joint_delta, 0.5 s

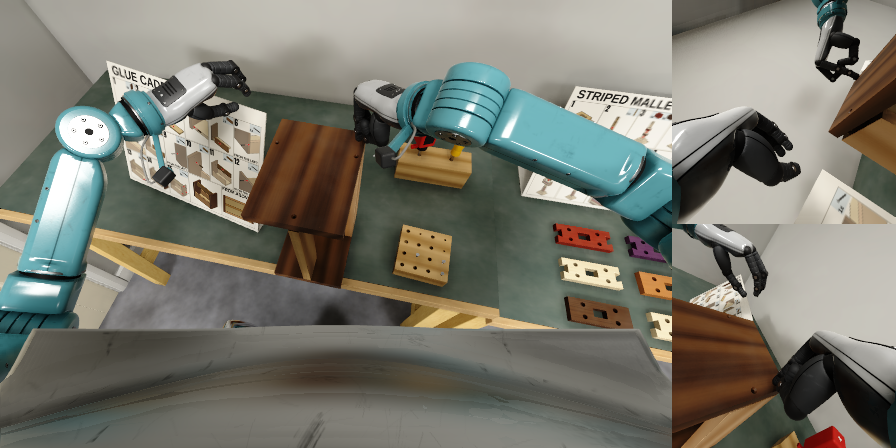R joints 57 36 -66 120 30 -66 51, 469 -43 1101, 20 18 -96, 85 45 26, 0, tips 21 44 80, 18 46 124, 6 44 74. L joints 17 29 -7 106 83 -41 -59, 532 174 1127, 63 -42 -65, -32 62 -72, 21, tips 15 -29 124, 21 -64 126, 4 -65 125. Torso joints 441. Base. Head 0 62. Camera 92 -1 1479, 47 0 -88, 0 -100 0

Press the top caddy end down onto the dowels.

R520495487500517482507500t500501500i498509502m500500500 L501501500500500499501501t500501500i500500500m500500500 B500500500
